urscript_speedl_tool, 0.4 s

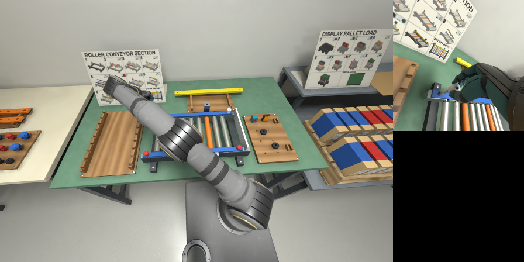R -235 502 491, 0 100 -1, 43 1 90, 12, tips 12 27 104, 20 51 105, 5 52 105. Base. Camera 1465, 0 82 57, 100 0 0

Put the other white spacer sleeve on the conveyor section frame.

speedl(in_tool([-0.002, 0.002, 0.042, -0.06, 0.03, 0.00]), a=5)
rq_move(253)
set_thumb([0.000, 0.000, 0.000])
set_index([0.000, 0.000, 0.000])
set_middle([0.000, 0.000, 0.000])
set_base([0.000, 0.000, 0.000])
